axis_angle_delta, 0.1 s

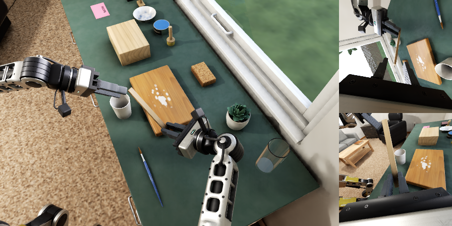R 488 -311 176, 23 87 -44, 97 -26 0, 15. L 497 -165 281, 39 -76 -53, 17 62 -77, 42. Camera 154 -461 829, 50 21 -84, 35 -94 -3

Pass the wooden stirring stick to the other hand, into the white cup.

right position: 0.0 0.0 0.0; gripper: 0.0
left position: 0.6 -1.2 -0.9
